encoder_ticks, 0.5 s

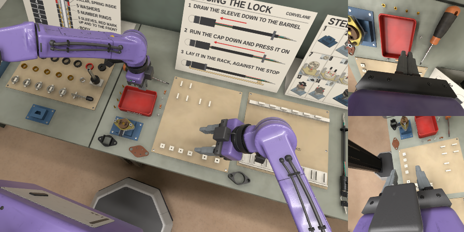R joints 146 85 35 121 -26 -83 -44, 398 -237 177, -5 64 -77, 100 7 0, 51. L joints 121 1 41 77 -21 -70 -20, 545 25 90, -1 0 -100, 100 7 -1, 5. Torso joints 707. Base. Camera 218 -217 787, 34 13 -93, 34 -94 0
3710,3012,2443,3427,1754,1106,1553,51,3421,2060,2511,2922,1805,1253,1822,5,707,0,0,2048

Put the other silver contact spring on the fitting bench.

3710,3012,2443,3426,1755,1106,1552,51,3282,2003,2487,2735,1800,1247,1762,6,707,0,0,2048
